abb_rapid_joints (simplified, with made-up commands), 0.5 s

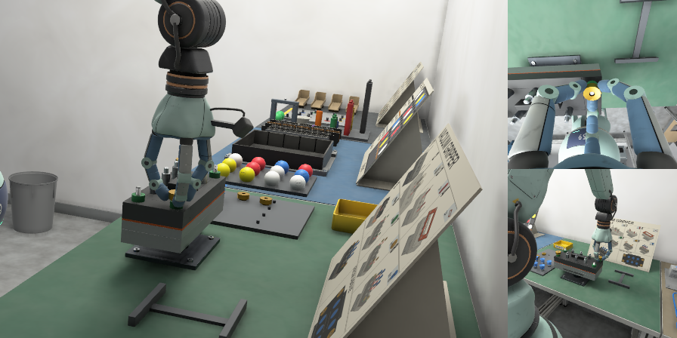R joints 18 21 114 4 38 112, 404 -136 131, -1 0 -100, -69 -73 0, 20, tips 0 -18 146, 15 9 146, -16 9 146. Torso joints 275. Base. Camera 529 -1017 401, -2 97 -24, 99 4 10
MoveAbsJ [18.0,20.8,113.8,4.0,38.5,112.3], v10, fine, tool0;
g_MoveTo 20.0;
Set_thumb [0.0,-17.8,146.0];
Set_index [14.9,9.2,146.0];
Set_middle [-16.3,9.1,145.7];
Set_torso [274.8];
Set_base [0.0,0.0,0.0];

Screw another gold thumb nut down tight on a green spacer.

MoveAbsJ [18.1,20.6,114.2,4.1,37.9,167.6], v10, fine, tool0;
g_MoveTo 25.3;
Set_thumb [0.0,-21.4,146.2];
Set_index [18.0,11.0,146.4];
Set_middle [-19.1,11.2,146.0];
